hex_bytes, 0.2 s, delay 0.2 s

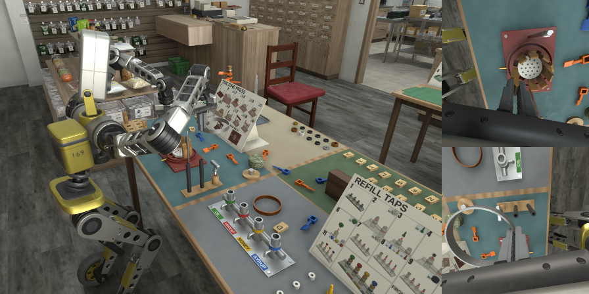R -72 518 1104, 0 100 0, -79 0 -62, 3. L -247 637 1367, 0 100 0, 98 0 22, 8. Base. Camera 817, 0 48 88, 100 0 0

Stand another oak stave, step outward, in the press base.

800800800800800800FEE7FE80A908800800800FFF800800800
